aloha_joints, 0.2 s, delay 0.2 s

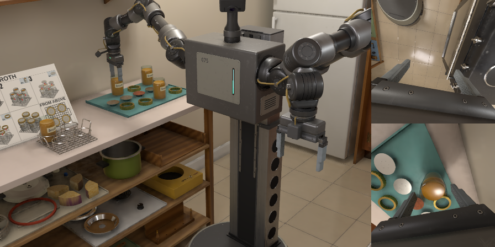R joints 36 123 -90 73 -48 38 -113, 10 -832 110, 0 0 -100, -21 -98 0, 86. L joints -10 125 11 117 -72 30 128, 374 510 228, 0 0 -100, 0 100 0, 110. Torso joints 690. Base. Camera 1330 1070 801, -63 -67 -39, -71 70 -4
[-0.171, 2.189, 0.185, 2.036, -1.250, 0.526, 2.236, 1.00, 0.629, 2.146, -1.574, 1.271, -0.844, 0.671, -1.975, 0.78, 0.690, 0.000, 0.000, 0.000]

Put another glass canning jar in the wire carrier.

[-0.171, 2.189, 0.185, 2.036, -1.249, 0.526, 2.236, 1.00, 0.703, 2.098, -1.662, 1.278, -0.792, 0.611, -1.947, 0.78, 0.690, 0.000, 0.000, 0.000]
